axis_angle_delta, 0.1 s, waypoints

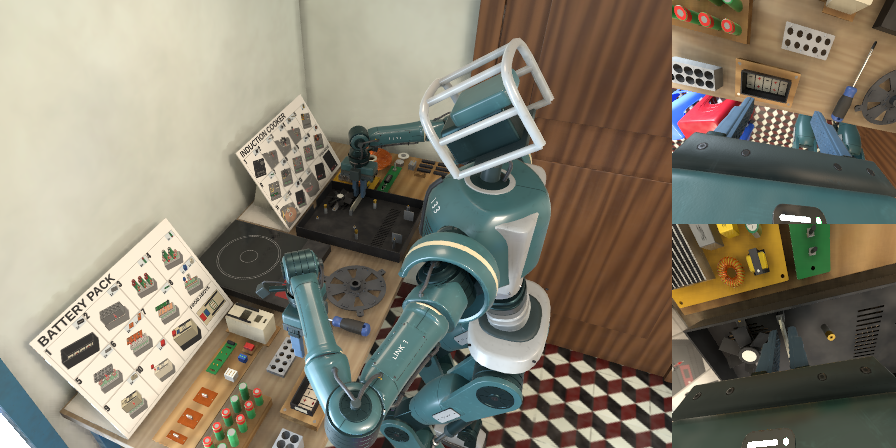R 472 -366 847, 0 0 -100, -100 -1 0, 13. L 312 312 970, 0 -1 -100, 1 -100 1, 80. Base. Camera -62 909 1856, 34 -69 -64, -91 -41 -4

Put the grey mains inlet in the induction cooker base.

right position: -0.2 -0.4 1.4; rotation: -0.29 0.33 0.90 0.3; gripper: 4.6
left position: 0.0 0.0 0.0; rotation: -0.45 -0.23 -0.86 0.9
base: 0.0 0.0 0.0
